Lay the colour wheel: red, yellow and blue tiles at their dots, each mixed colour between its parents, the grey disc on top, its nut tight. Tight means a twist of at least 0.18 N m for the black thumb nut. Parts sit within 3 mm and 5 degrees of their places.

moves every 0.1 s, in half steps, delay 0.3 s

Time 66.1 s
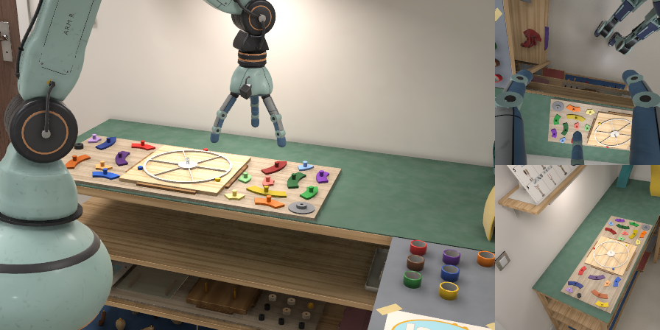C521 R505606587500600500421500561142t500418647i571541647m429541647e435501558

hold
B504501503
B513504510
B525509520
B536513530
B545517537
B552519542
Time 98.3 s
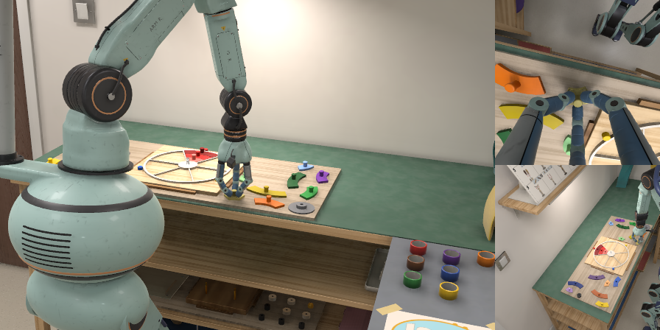C521 R496671656500600500418500557010t500488648i511506648m488507648e471525646

R496462505498508501500t500512493i485491490m515491490
R493456510500518500500
R484460519500536500500t500511494i486492491
R477466530500552500500
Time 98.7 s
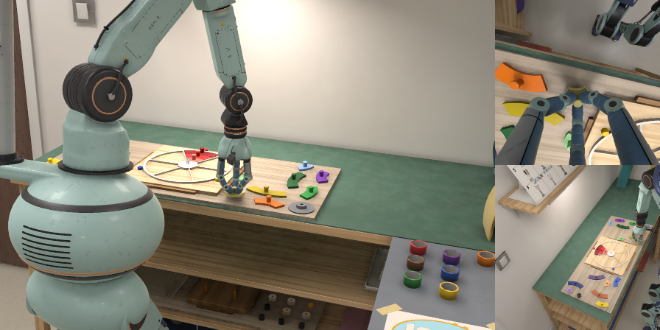C521 R496667656500600500419500559007t500489646i510506647m489506647e468521644

R472480539500564500500
R470494543500574500500
R468500544500578500500
R470500543500576500500
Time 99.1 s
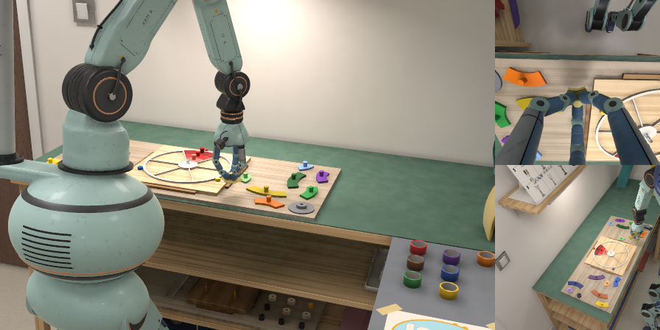C521 R492658661500600500441500580007t500489646i510505646m489506646e461516643

R470500543501578502500
R468500544501580502500
R469500546500576500500
R469500546500578500500
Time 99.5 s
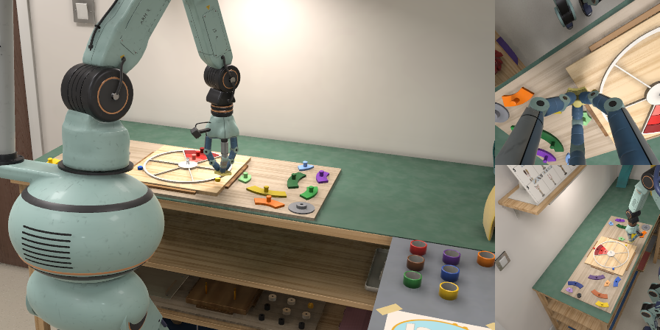C521 R485658671501600499495501600007t500489646i510505646m489506646e457517648

R469500546503578500500
R468500544503578500500
R468500544501578502500
R469500546500578500500
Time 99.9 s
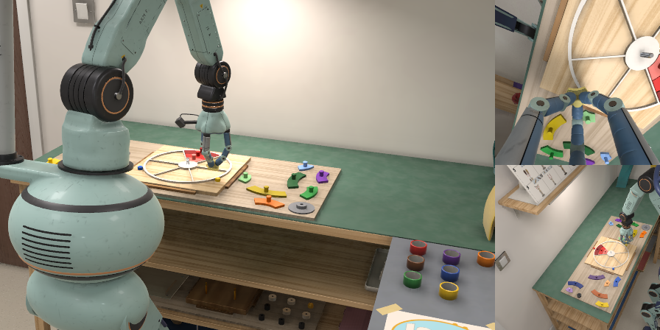C521 R478658681500600499552500586007t500489646i510505646m489506646e453518652

R472502539500568500500
R475506534501558502500
R483512523501542502500
R490518513500526500500
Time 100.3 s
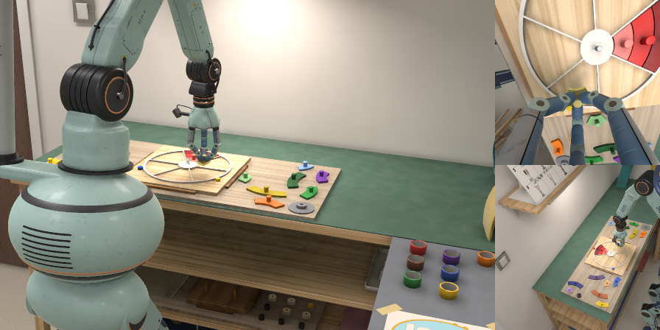C521 R471658691500600499590500543007t500489646i510505646m489506646e449520656

R496522505502512499500
R500522503
R500518500
R500512500
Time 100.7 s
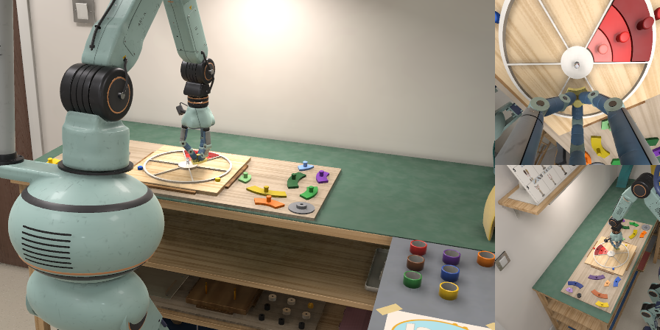C521 R468661696500600499599500516007t500489646i510505646m489506646e449523660

R500506500
hold
hold
R497504500500506500500
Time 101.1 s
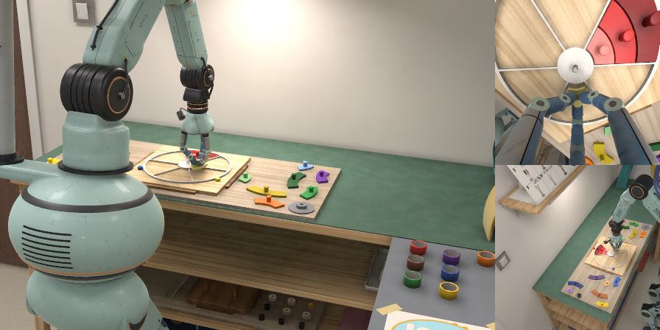C521 R468665696500600500599500516007t500489646i510505646m489506646e449525661

R497508500500512500500
R497512500
R500512500
R498510501
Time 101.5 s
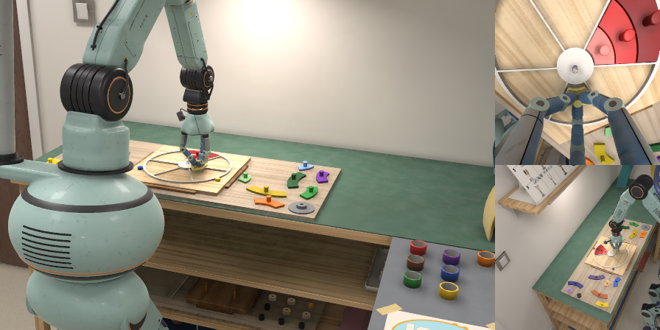C521 R468666696500600500599500513007t500489646i510505646m489506646e449525662

R498506504
R498502504
R498502501
hold
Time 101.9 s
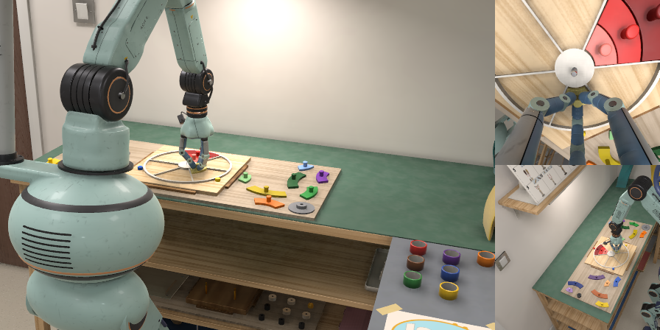C521 R467668696500600500599500511007t500489646i510505646m489506646e450527663

hold
Rt500506497i493496496m507495496
R500504500t500499500i499500500m501500500
Rt500498500i502501500m498501500
Rt500496500i504502500m496502500
Rt500494500i505503500m495503500
R500500500t500493501i506504501m495503501
R499486498t500493501i506504501m495503501
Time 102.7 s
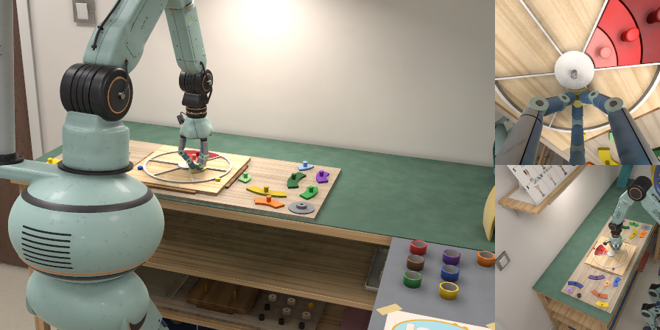C521 R467668696500600500599500511010t500487646i511506646m488507646e450527663

R497468500t500496501i503502501m498501501
R486456501500502500500t500500501i500500501
R470456503498504501500t500502500i499499500m501500500
R442474506498508501500
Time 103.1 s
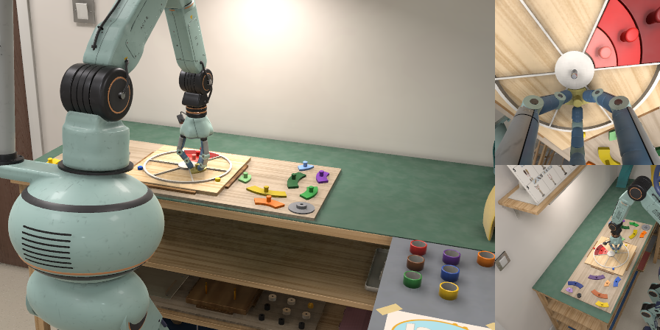C521 R467666696500600500599500511023t500480647i517510647m483510647e449524662

R414492510500512500500
R394500512500516500500
R381500512500516500500
R375500514500516500500
